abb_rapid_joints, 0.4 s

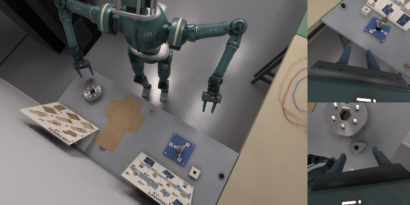R joints 66 103 -109 119 -104 24 -10, 301 -425 66, 41 20 -89, 46 -89 1, 80. L joints 70 113 -97 122 -129 23 42, 367 516 185, 70 9 -70, 13 -99 0, 45. Torso joints 507. Base. Camera 706 314 1304, -25 -13 -96, -28 96 -5
T_ROB_R: MoveAbsJ [65.8,103.3,-109.3,119.4,-103.7,23.5,-9.9], vmax, fine, tool0;
T_ROB_R: g_MoveTo 80.4;
T_ROB_L: MoveAbsJ [69.7,113.1,-97.1,121.5,-129.1,23.2,42.2], vmax, fine, tool0;
T_ROB_L: g_MoveTo 44.6;
Set_torso [506.8];
Set_base [0.0,0.0,0.0];

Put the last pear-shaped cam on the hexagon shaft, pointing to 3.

T_ROB_R: MoveAbsJ [65.5,99.6,-110.8,117.5,-108.7,22.0,-4.5], vmax, fine, tool0;
T_ROB_L: MoveAbsJ [69.8,113.0,-97.1,121.5,-129.2,23.3,42.2], vmax, fine, tool0;
Set_base [0.1,0.1,0.0];
